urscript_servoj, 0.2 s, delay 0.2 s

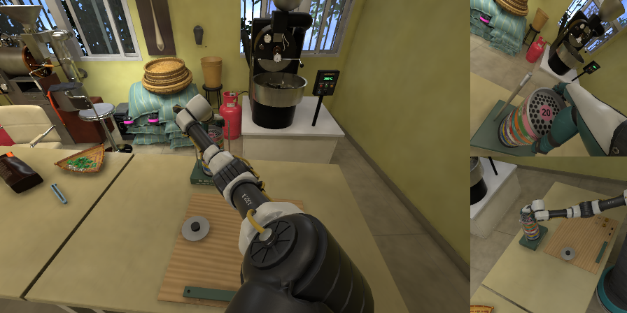R joints 45 42 53 -3 -77 50, 487 -701 264, 1 -7 -100, 26 -96 7, 96, tips 15 -11 122, 21 114 118, 4 110 124, -13 105 122, -28 104 101. Torso joints 453. Base. Head -62 38. Camera 32 -81 748, 37 -69 -62, -88 -47 0
servoj([0.7845, 0.7329, 0.9221, -0.0466, -1.3496, 0.8688])
rq_move(0)
set_thumb([0.015, -0.011, 0.122])
set_index([0.021, 0.114, 0.118])
set_middle([0.004, 0.110, 0.124])
set_ring([-0.013, 0.105, 0.122])
set_little([-0.028, 0.104, 0.101])
set_torso([0.453])
set_base([0.000, 0.000, 0.0000])
set_head([-1.0785, 0.6714])

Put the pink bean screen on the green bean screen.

servoj([0.7859, 0.7365, 0.9319, -0.0432, -1.3614, 0.8659])
set_thumb([0.015, -0.021, 0.118])
set_index([0.021, 0.127, 0.109])
set_middle([0.004, 0.122, 0.116])
set_ring([-0.013, 0.123, 0.112])
set_little([-0.029, 0.117, 0.092])
set_base([0.000, 0.000, 0.0001])
set_head([-1.0761, 0.6701])
